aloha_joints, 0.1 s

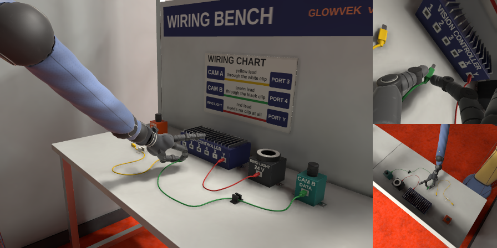R joints 46 70 -89 96 9 -21 127, 815 -552 54, 82 7 -57, 47 -65 60, 66, tips 0 -25 178, 15 127 155, -15 1 169. Torso joints 929. Base. Camera 86 -1428 518, 63 73 -28, 76 -65 1
[0.809, 1.228, -1.559, 1.669, 0.152, -0.371, 2.209, 0.43, 0.000, -0.025, 0.178, 0.015, 0.127, 0.155, -0.015, 0.001, 0.169, 0.929, 0.000, 0.000, 0.000]

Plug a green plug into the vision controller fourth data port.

[0.861, 1.163, -1.611, 1.704, 0.199, -0.714, 1.916, 0.34, 0.000, -0.012, 0.173, 0.015, 0.127, 0.155, -0.015, -0.012, 0.162, 0.929, 0.000, 0.000, 0.000]
